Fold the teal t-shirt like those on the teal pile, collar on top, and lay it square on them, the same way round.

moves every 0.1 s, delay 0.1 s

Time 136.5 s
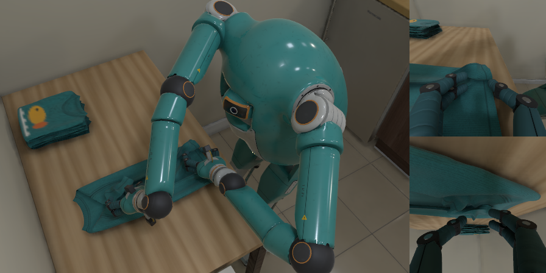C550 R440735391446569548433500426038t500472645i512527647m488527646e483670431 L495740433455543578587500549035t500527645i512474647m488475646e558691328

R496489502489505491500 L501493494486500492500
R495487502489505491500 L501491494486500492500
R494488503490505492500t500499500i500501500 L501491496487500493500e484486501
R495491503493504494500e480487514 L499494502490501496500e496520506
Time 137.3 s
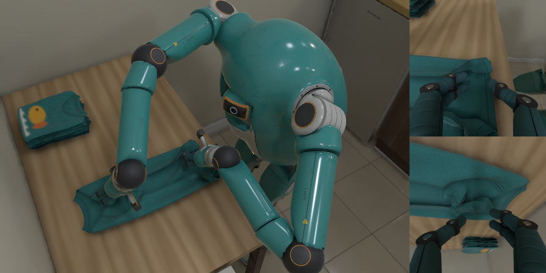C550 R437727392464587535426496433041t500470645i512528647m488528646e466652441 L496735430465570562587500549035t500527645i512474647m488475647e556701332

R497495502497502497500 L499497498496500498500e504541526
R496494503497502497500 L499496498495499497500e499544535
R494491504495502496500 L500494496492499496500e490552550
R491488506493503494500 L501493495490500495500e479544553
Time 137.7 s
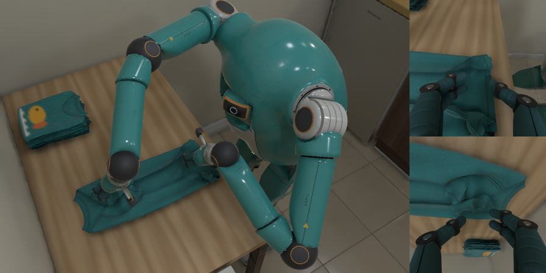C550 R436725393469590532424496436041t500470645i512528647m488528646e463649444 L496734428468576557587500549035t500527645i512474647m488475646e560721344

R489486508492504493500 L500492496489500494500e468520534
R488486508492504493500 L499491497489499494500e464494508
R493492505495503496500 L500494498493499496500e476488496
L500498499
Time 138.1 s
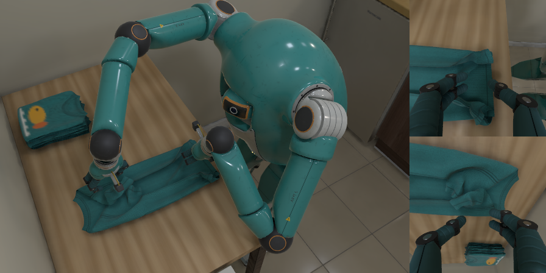C550 R432719396479595522420497440041t500470645i512528647m488528646e455644453 L496730426474586545587500550035t500527645i512474647m488475647e549731358

hold
hold
hold
hold
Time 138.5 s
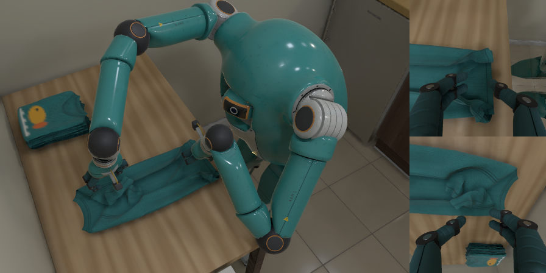C550 R432719396480595522419497441041t500470645i512528647m488528646e454643454 L496730426475586544587500550035t500527645i512474647m488475646e546729357

hold
L500500501
hold
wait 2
Le499495494
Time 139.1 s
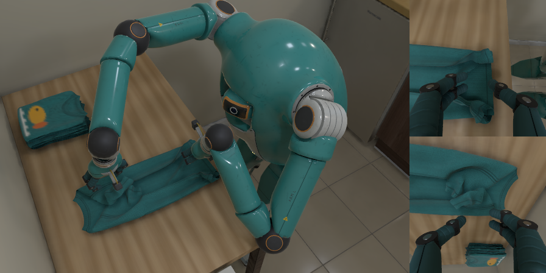C550 R432719396480595522419497441041t500470645i512528647m488528646e454643454 L496730427475586544587500550035t500527645i512474647m488475647e546729357

Le498486484
Le497480479
Le498480480
hold
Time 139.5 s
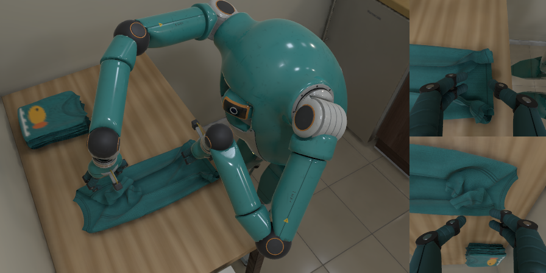C550 R432719396480595522419497441041t500470645i512528647m488528646e454643454 L496730427475586544587500550035t500527645i512474647m488475647e545724352

hold
hold
L496499507498500499500t500499500i500502500m500501500
L492499515496500498500t500497499i500503499m500502499
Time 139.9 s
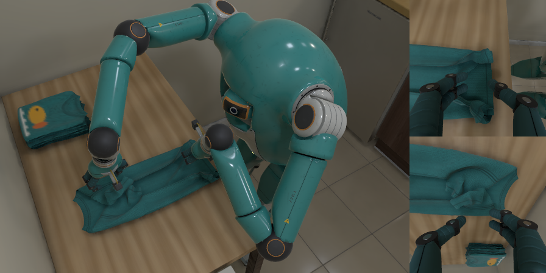C550 R432719396480595522419497441041t500470645i512528647m488528646e454643454 L496730427475586544587500550035t500527645i512474647m488475646e545721349

L489499521495500497500t500497500i500504500m500503500
L488499525494501497500t500497499i500503499e456484517
L486498527492500496500t500493498i500505499m500505499e451472514
L485499528492500496500t500496500i500505500m500504500e451466516
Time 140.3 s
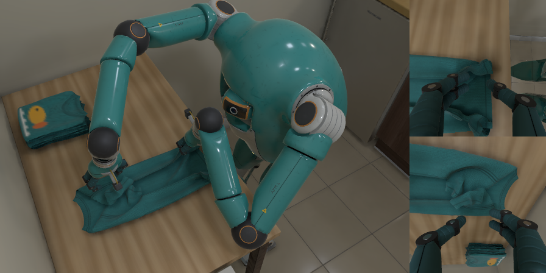C550 R432719396480595522419497441041t500470645i512528647m488528646e454643454 L491730436479591536587500549029t500523645i512478646m488477646e530718355

L485500527493500496500t500498501m500504500e457467519
L486501525494500496500t500499502i500503501m500503501e464473521
L488504521495500497500t500499500i500501500m500502500e474483521
L490508518496500498500t500492497i500506498m500506498e485494520
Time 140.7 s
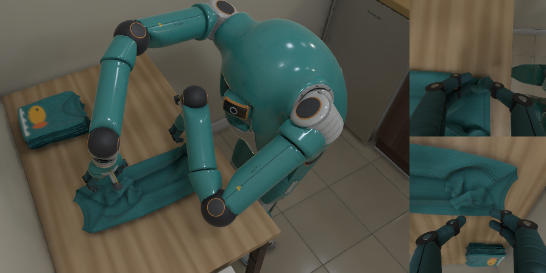C550 R432719396480595522419497441041t500470645i512528647m488528646e454643454 L485730448485595526587500549021t500520645i512482647m488481646e511704364

L492509514497500499500t500498499i500502499m500502499
L494507510t500495499i500505499m500504499
L497505505t500504502i500497501m500497501
R500500500 L499501502500500500500t500499500i500501500m500501500
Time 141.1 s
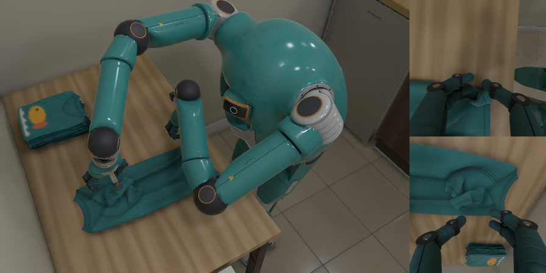C550 R432719396480595522419497441041t500470645i512528647m488528646e454643454 L482734453487597522587501549013t500515644i512486645m488485645e506703371

Lt500503501i500497501m500498501
hold
Lt500502501
hold
L500500499
hold
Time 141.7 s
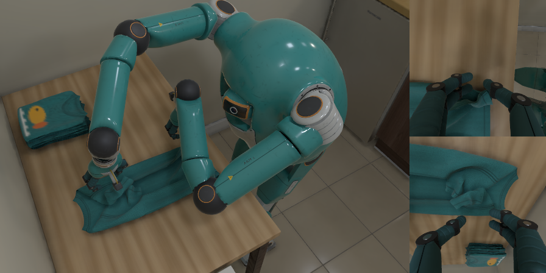C550 R432719396480595522419497441041t500470645i512528647m488528646e454643454 L482734453487597522587501549018t500518645i512483646m488483646e506703372

hold
hold
L501507499
L501513499
L502514499
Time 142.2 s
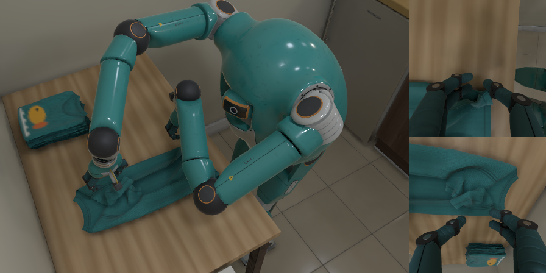C550 R432719396480595522419497441041t500470645i512528647m488528646e454643454 L482735453487597522587501549018t500518645i512483646m488483646e506703371

L502511499500500499500
L503507498
L503503496498500499500
L505501492497500498500
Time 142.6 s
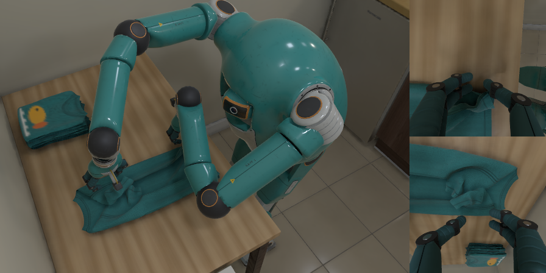C550 R432719396480595522419497441041t500470645i512528647m488528646e454643454 L483740452488597522587500549018t500518645i512483646m488483646e508706370

L507501489497500498500
L509501486497500498500
L509500485497500498500e502493488
L509500485497500498500e500486485
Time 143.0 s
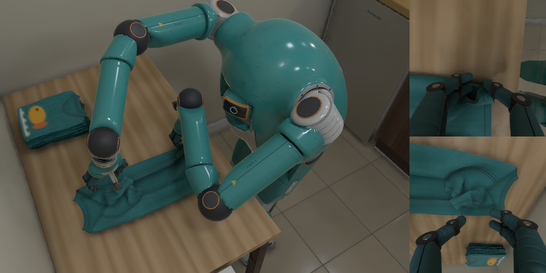C550 R432719396480595522419497441041t500470645i512528647m488528646e454643454 L486740448490598518587500549018t500518645i512483646m488483646e509705368

L508501486497500498500e501488487
L508501486497500498500
L509502486497500498500
L509502487497500499500
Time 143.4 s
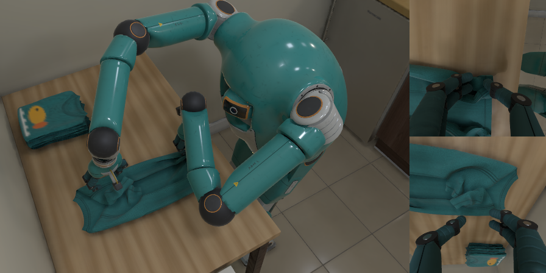C550 R432719396480595522419497441041t500470645i512528647m488528646e454643454 L490741441493599514587500549018t500518645i512483646m488483646e510700362

L508502487497500499500
L508501488497500498500
L507501488497500498500e501490492
L505499489495500497500e495483495
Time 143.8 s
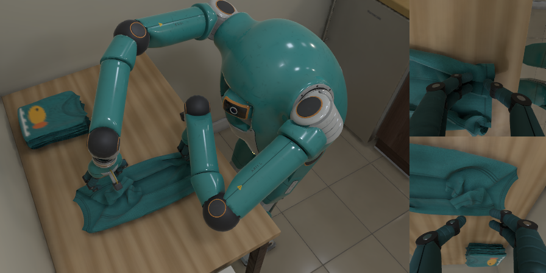C550 R432719396480595522419497441041t500470645i512528647m488528646e454643454 L494741435495599509587500549018t500518645i512483646m488483646e512700359

L503495491494500496500e491481500
L503491493493500496500e488476502
L503488493493500496500e486470503
L502486494493500496500e486467503
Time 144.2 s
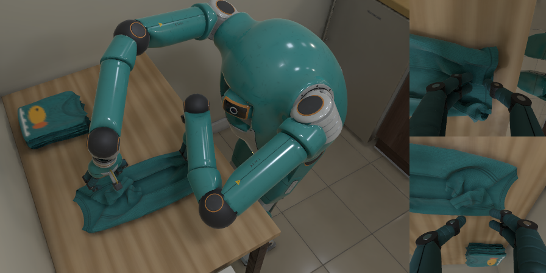C550 R432719396480595522419497441041t500470645i512528647m488528646e454643454 L496739431499600501587500549018t500518645i512483646m488483646e509691357

L501484494494500496500e487466504
L501482495494500496500e489465506
L501483496494500496500e491467507
L500489499e494479505
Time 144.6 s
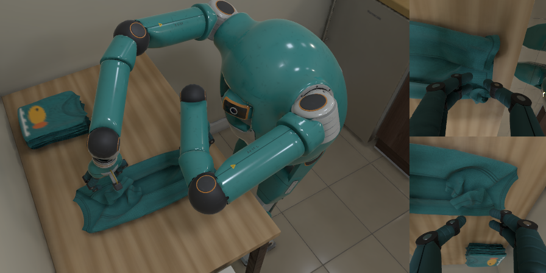C550 R432719396480595522419497441041t500470645i512528647m488528646e454643454 L496733428505599491587500549018t500518645i512483646m488483646e503677359

L500497500
hold
hold
L504500490498500499500
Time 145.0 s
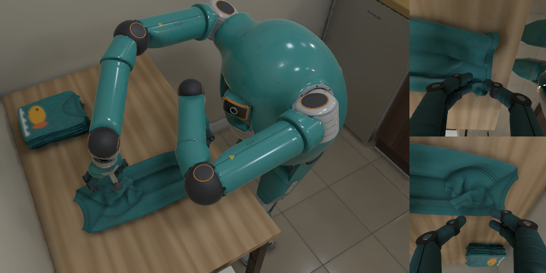C550 R432719396480595522419497441041t500470645i512528647m488528646e454643454 L496730428507599488587500549018t500518645i512483646m488483646e502671360

L507500481495500498500
L508501477494501497500e506488490
L508501478494501496500e506481491
L508500479494500496500e506485492
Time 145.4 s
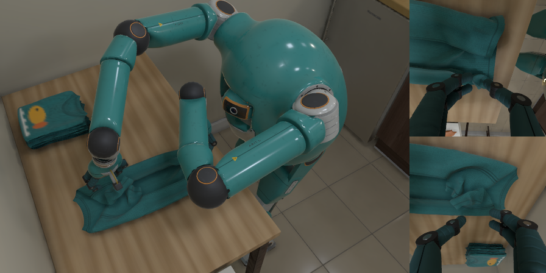C550 R432719396480595522419497441041t500470645i512528647m488528646e454643454 L499730421510598482587500549018t500518645i512483646m488483646e504669357

L508500480494500497500e506492492
L508501481494500497500e505495493
L507500482494500497500e503489496
L507502483496500497500e505485494
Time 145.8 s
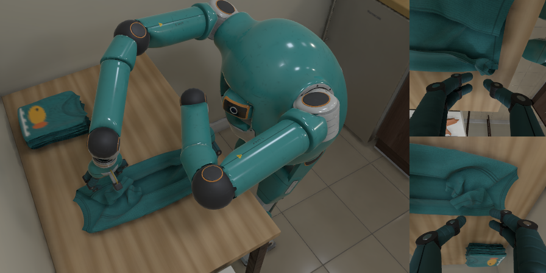C550 R432719396480595522419497441041t500470645i512528647m488528646e454643454 L503730412514595474587500549018t500518645i512483646m488483646e506664354

L507505484498500498500e508491491
L507508485
L506512487
L503513492
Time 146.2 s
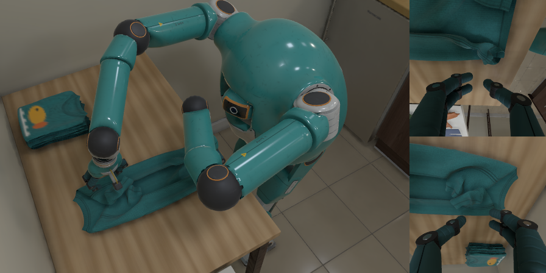C550 R432719396480595522419496441041t500470645i512528647m488528646e454643454 L505731405517594470587500549018t500518645i512483646m488483646e509661350

L501513498
L500513502
L499512503
L499509505
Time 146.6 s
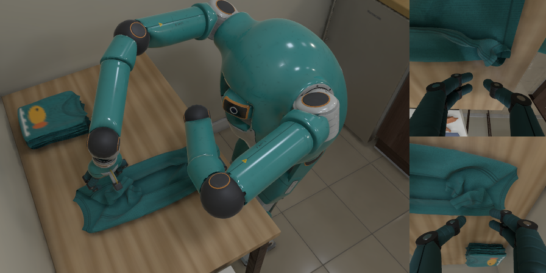C550 R432719396480595522419497441041t500470645i512528647m488528646e454643454 L507738403517594470587500549018t500518645i512483646m488483646e510665349

L499505507
L497502510
L496500513
L495499515
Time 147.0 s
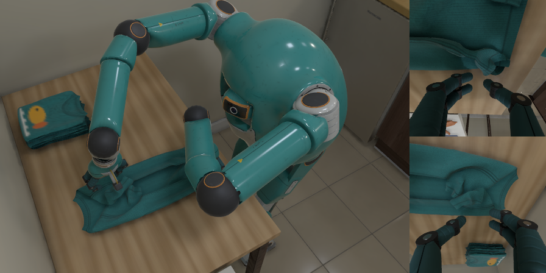C550 R432719396480595522419497441041t500470645i512528647m488528646e454643454 L506741406517594470587500549018t500518645i512483646m488483646e508667352

L495500517
L495500518
L495500517501500501500
L495501516503500502500
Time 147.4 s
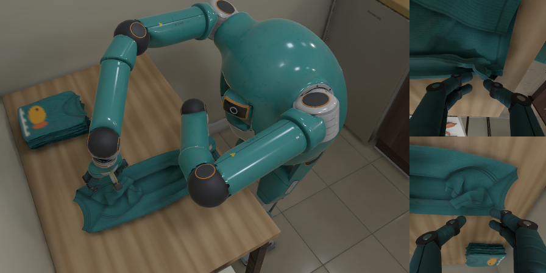C550 R432719396480595522419497441041t500470645i512528647m488528646e454643454 L504740413517594470587500549018t500518645i512483646m488483646e503669358

L495502516504500503500
L496502516505500503500
L496501516505500502500
L496501514505500502500
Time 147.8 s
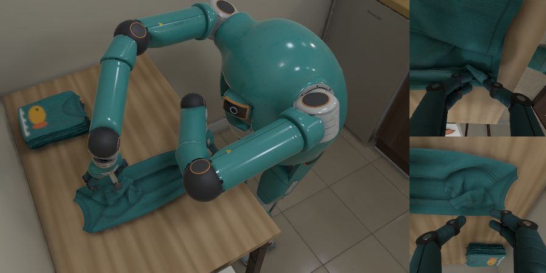C550 R432719396480595522419497441041t500470645i512528647m488528646e454643454 L502741420514596475587500549018t500518645i512483646m488483646e501670362

L496501511504500503500
L497500509504500503500
L497498507504500502500
L496493505504500502500
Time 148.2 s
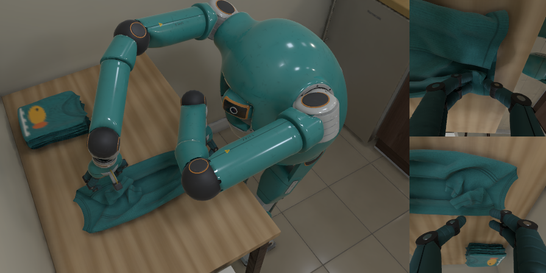C550 R432719396480595522419497441041t500470645i512528647m488528646e454643454 L500741426510598481587500549018t500518645i512483646m488483646e500671363

L495489504505500502500
L494485504504500503500
L494483503504500503500
L494481502504500502500
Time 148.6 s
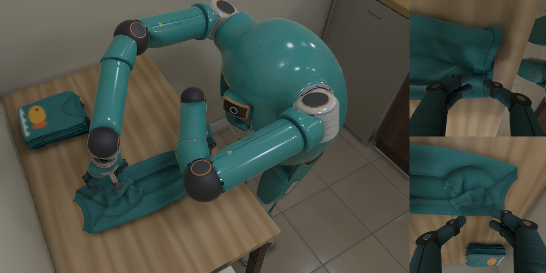C550 R432719396480595522419497441041t500470645i512528647m488528646e454643454 L498737428507599487587500549018t500518645i512483646m488483646e501669361

L495482501503500501500
L496489500502500501500e502490497
hold
L500500500
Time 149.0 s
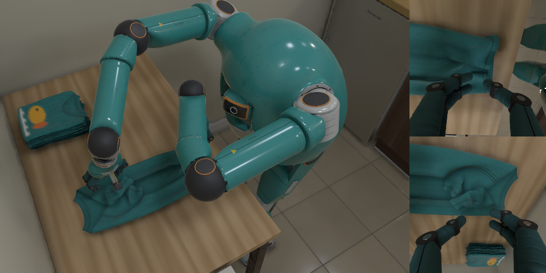C550 R432719396480595522419497441041t500470645i512528647m488528646e454643454 L495730429504600492587500549018t500518645i512483646m488483646e502665359

hold
Rt500501500i500499500 L500500499
R498500502499502500500 L499498495500497500500
R495500505499505499500 L497497491500495500500t500501500i500499500m500499500
R493500507499507499500t500504499i500497499m500497499 L496496488500493500500
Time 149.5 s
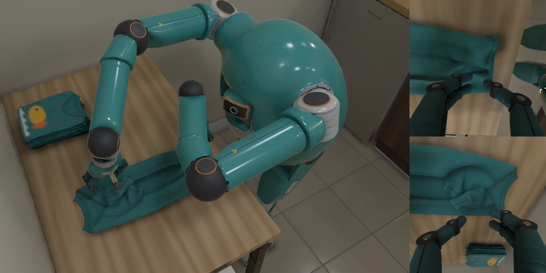C550 R432719396480595522419496442040t500471645i512528647m488528646e454643455 L495730428504600492587500550018t500518645i512483646m488483646e503664358

R493500507498508500500t500501500i500499500m500500501 L496496487501492500500m500498500
R493501507498509500500t500503500i500497500m500498500 L495495485501491501500i500499500
R492501508498511500500t500500501i500499500 L494495483500490501500t500501500i500498500m500498500
R491501509498511499500t500503499i500498499m500497499 L493495482500490500500
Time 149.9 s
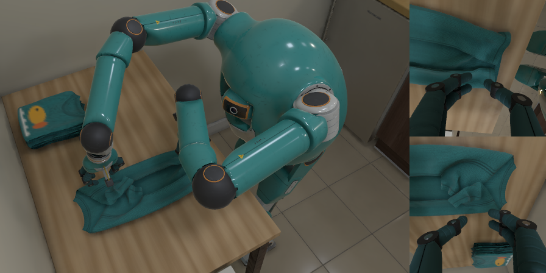C550 R428719399483596522412495452037t500473645i512526646m488527647e451643458 L493728422504600494580500560020t500519645i512482646m488482646e507663353

R491500509498511499500t500501500i500501500m500499500 L491495481501489500500t500502500i500498500
R490500508497513500500t500504499i500498500m500498500 L490494480501488501500
R490501508497514500500t500500501i500499501 L489494479501487501500t500502500i500499500m500498500
R490502509497514500500t500503500i500497500m500497500e495499508 L488494479501486501500i500499500
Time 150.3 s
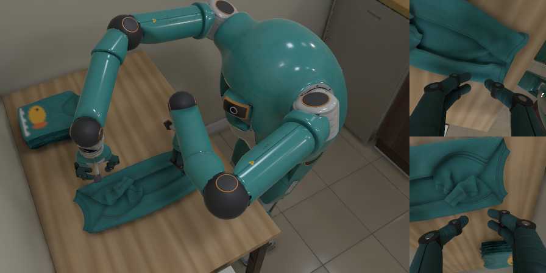C550 R425720403488597521405495469033t500475645i512525646m488525646e448643461 L490725414505600496569500573023t500521645i512480646m488480646e513662346

R489502509497515500500t500500501m500498500e495498508 L486495478500485500500i500499500
R489501508497516499500t500504499i500498500m500498500 L484495478500485500500i500499500
R489503508497516499500t500501500i500500501m500501500 L484496478501485501500t500501500i500499500m500499500
R489500506496516500500t500499500i500499500m500499500 L482494478501485502500i500499500
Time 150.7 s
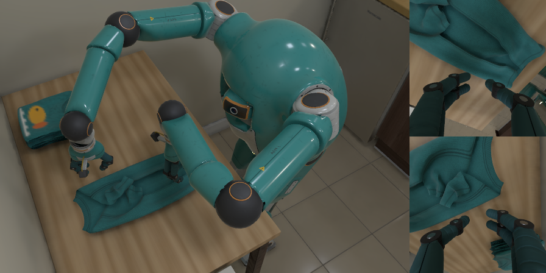C550 R420721407493598519401495491029t500477646i512523646m488523646e446644465 L484723404505600498551499586026t500522645i512479647m488479646e519661341

R490503505496517500500t500499500 L481498479501484501500e508496495
R491503503497517499500t500499500m500499500 L479499481501484501500
R491502503497517499500 L477500480501484501500
R492504501496517500500 L473501479501484501500
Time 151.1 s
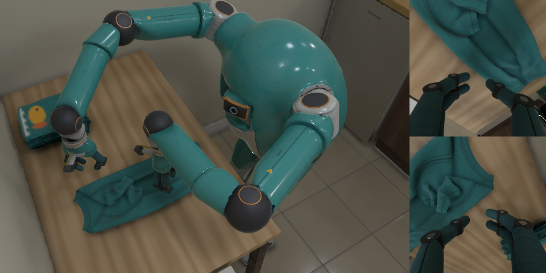C550 R416721409498599514402495517028t500477645i512522646m488522646e444645468 L475721395503600501530498596027t500523645i512478647m488478646e522659339

R492503499496517500500 L469501479500485501500
R493503498497516500500 L467502480500486501500
R493504498497516500500 L465503480501486501500
R493505498496516499500e499502500 L463503480501485501500
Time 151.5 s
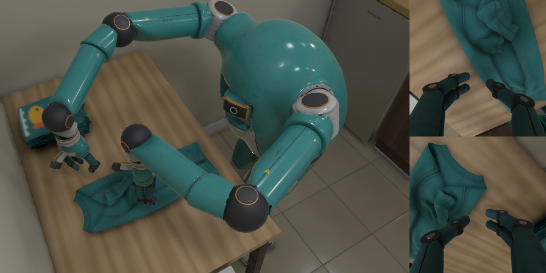C550 R412723409501600509409497542028t500477645i512522646m488522646e442647469 L462722386502600503507497600028t500523645i512478647m488478646e520661340

R492505498496515499500 L463503480500485501500
R493505497497515500500 L464504481500486501500
R495506497497515500500 L465504482500486502500
R496505497497515500500 L468504485500486502500
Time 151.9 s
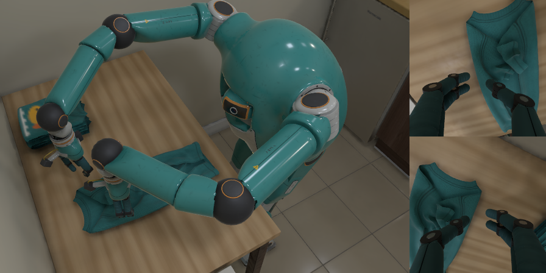C550 R409725408503600504422500562028t500477645i512522646m488522646e442649469 L446724378501600504484496599028t500523645i512478647m488478646e514663345

R495505498497514500500 L472504488501487501500
R496506498497514500500 L477505491501488501500
R496507498497513499500 L481506493500488501500
R497506498498509499500 L485506495500491501500
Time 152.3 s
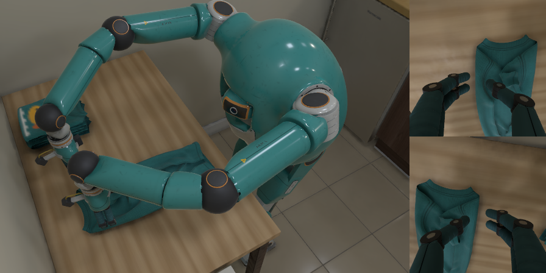C550 R408727407504600498437504578028t500477645i512522646m488522646e441650470 L433726372499600506465494594028t500523645i512478647m488478646e507665353

R498506498498506500500 L488506497500494501500
R499507498499504500500 L490507498500496501500
R499508499500503500500 L491509498500497501500
R499508499499502500500 L492510499500498500500
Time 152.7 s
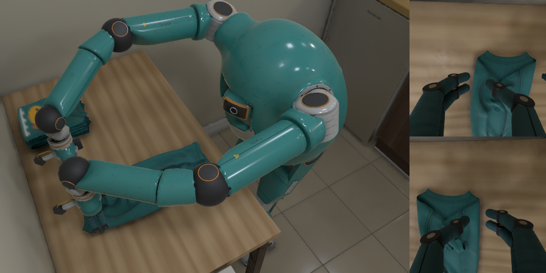C550 R406730406504600495446506584028t500477645i512522646m488522646e441653471 L428728371498600506455493589028t500523645i512478647m488478646e503667358

R498508499499502500500 L493510499500498500500
R498507499500502500500 L495509499
R500506499500502500500 L496509499499498500500
R500505499 L497508499
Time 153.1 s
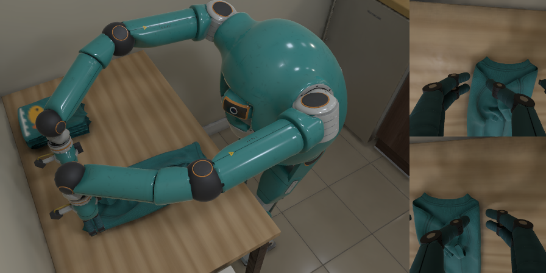C550 R406734405504600495449507586028t500477645i512522646m488522646e441655470 L425733370497600506453493588028t500523645i512478647m488478646e501669362

R499505500499502500500 L498506500500499501500
R500503500 L499503500
R500501500 L500501500500499500500
L500500500
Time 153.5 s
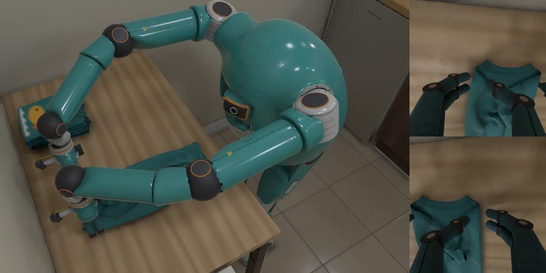C550 R406736405504600494451508587028t500477645i512522646m488522646e440656470 L424735370496600506451493587028t500523645i512478647m488478646e500671363

hold
L500500500
R500503500 L500503500
R501506499 L500507500
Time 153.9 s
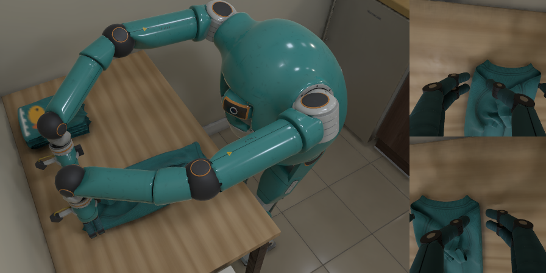C550 R406736405504600494451508587028t500477645i512522646m488522646e441656470 L424735370497600506451493587028t500523645i512478647m488478646e500671363

R501509499501499501500 L500510501
R501510499 L500511501
R502511500 L500511500
R502511500 L500511500
